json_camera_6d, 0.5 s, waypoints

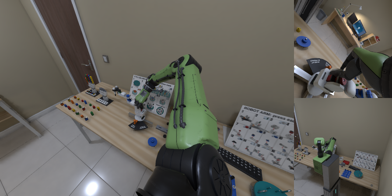R -59 64 719, -33 66 68, -53 46 -71, 0, tips 15 36 124, 17 57 126, 6 46 62, -10 43 56. Base. Head -55 38. Camera 686, 0 -79 -62
{"arm": {"position": [-0.059, 0.064, 0.719], "rotation": [0.779, 0.596, -0.194, -0.532, 0.464, -0.709], "gripper": 0.000, "thumb": [0.015, 0.036, 0.124], "index": [0.017, 0.057, 0.126], "middle": [0.006, 0.046, 0.062], "ring": [-0.010, 0.043, 0.056]}, "base": [0.000, 0.000, 0.000], "head": [-0.961, 0.663]}

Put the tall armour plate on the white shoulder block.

{"arm": {"position": [-0.058, 0.064, 0.719], "rotation": [0.778, 0.597, -0.194, -0.533, 0.465, -0.707], "gripper": 0.005, "thumb": [0.015, 0.032, 0.124], "index": [0.016, 0.062, 0.126], "middle": [0.007, 0.044, 0.068], "ring": [-0.010, 0.041, 0.064]}, "base": [0.000, 0.000, 0.000], "head": [-0.958, 0.662]}
